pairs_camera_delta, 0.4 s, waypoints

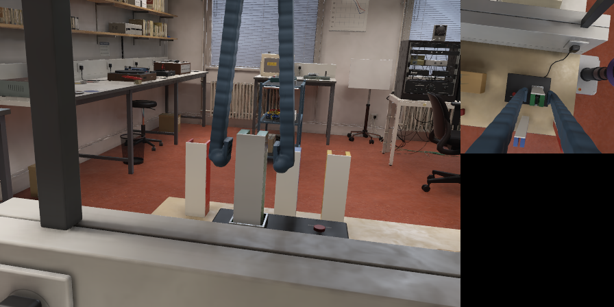R 35 1 674, -4 97 25, -98 -9 19, 74. Camera 1223, 4 -97 -25

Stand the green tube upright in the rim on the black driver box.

position x=+0 y=-9 z=-2 rotation rx=+0.0 ry=+0.0 rz=-0.1 grip=+2
